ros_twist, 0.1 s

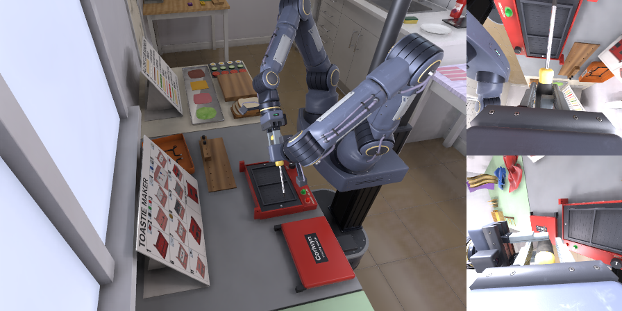R 394 194 1062, 0 71 -71, 0 -71 -71, 46. L 389 200 1058, 1 -71 -71, 100 1 0, 32. Base. Camera 662 840 1691, -14 -71 -69, -98 20 -1

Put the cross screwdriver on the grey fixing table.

right_twist: {linear: {x: -0.001, y: -0.010, z: 0.006}, angular: {x: 0.00, y: 0.00, z: 0.00}}
right_gripper: {position: 0.046}
left_twist: {linear: {x: 0.000, y: 0.000, z: 0.000}, angular: {x: 0.00, y: 0.00, z: 0.00}}
left_gripper: {position: 0.000}
cmd_vel: {linear: {x: 0.000, y: 0.000}, angular: {z: 0.00}}
